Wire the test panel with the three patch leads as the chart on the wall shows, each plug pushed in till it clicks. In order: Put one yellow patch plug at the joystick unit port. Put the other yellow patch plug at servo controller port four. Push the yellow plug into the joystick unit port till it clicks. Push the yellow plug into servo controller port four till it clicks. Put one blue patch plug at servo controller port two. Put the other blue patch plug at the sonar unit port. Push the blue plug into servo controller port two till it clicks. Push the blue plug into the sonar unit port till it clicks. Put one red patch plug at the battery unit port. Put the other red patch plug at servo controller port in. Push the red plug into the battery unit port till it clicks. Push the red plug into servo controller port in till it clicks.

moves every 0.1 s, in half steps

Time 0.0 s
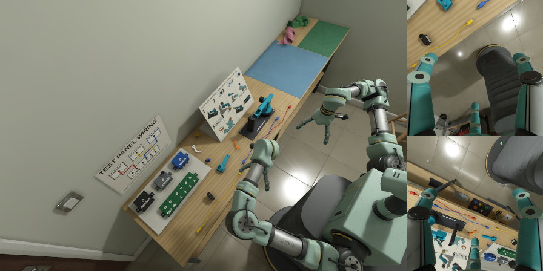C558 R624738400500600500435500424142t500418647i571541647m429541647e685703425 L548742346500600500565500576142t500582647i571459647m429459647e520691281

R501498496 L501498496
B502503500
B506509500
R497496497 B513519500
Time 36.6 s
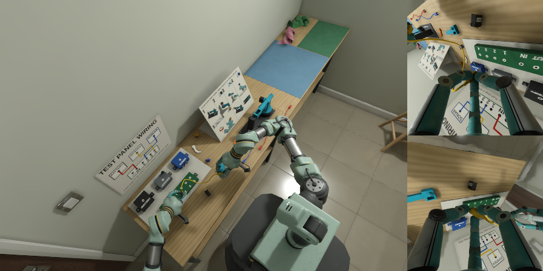C558 R504758354453585475425447460016t500479647i513506649m488506649e584736405 L452760327519571568480571432007t500508646i511492648m490493647e437742221

R479496513500512500500 L464502534504496501500e497502524
R479498513500512500500 L462502534506496500500
R477498513500512500500 L462500533504496499500
R479498513501512502500 L459502531504494499500
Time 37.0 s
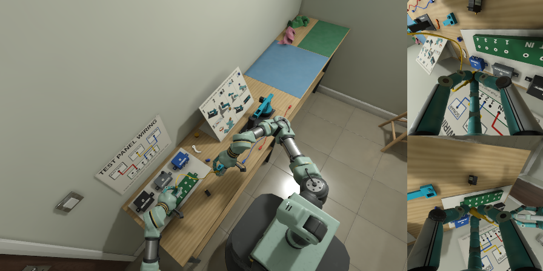C558 R499757357451585479422447466016t500479647i513506649m488506649e581736405 L444761334518569571482573434007t500508646i511492648m490493647e437743225

R479498513500512500500 L462502533504494499500
R479498513500512500500 L462504533504496501500
R479496513500512500500 L462502533504496501500
R478496511501514502500 L462502533504496501500
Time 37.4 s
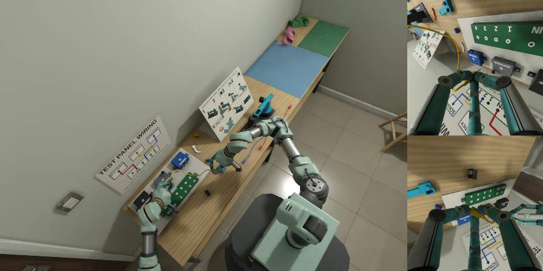C558 R495757360450585483420447473016t500479647i513506649m488506649e578736404 L436762340516567573484574435007t500508646i511492648m490493647e437744230

R478496511501514502500 L464502532506496498500
R480498510500512500500 L464502532506496498500
R481498512500512500500 L463502530504496499500
R479498513500512500500 L464502532504496501500
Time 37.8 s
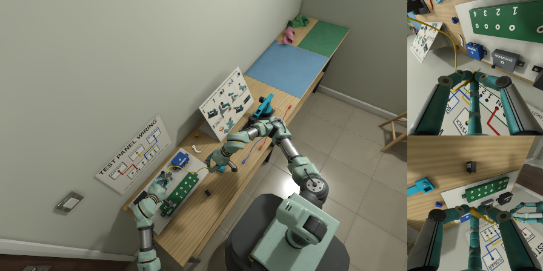C558 R491757362449585487418447479016t500479647i513506649m488506649e576736403 L429763346515565575487576437007t500508646i511492648m490493647e437745236

R478496511500512500500 L464506532504494501500
R478496511500512500500e477506492 L466512531
R478498511500514500500 L470524526504496499500
R478500511501514502500e474520489 L479534521
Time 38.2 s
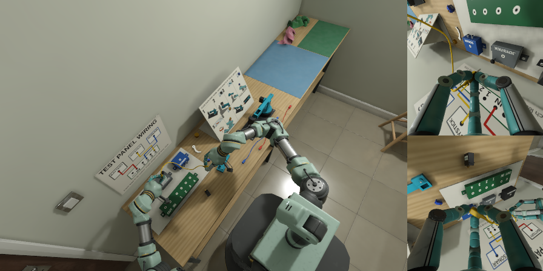C558 R486757364448585491416447486016t500479647i513506649m488506649e572736402 L423766352514563577488578438007t500508646i511492648m490493647e438746242

R479502513501512502500 L484544515
R480502510500512500500e476524489 L486544515502498501500
R481504512502512499500 L483546513502496501500
R482508510502512499500e478522488 L484544515
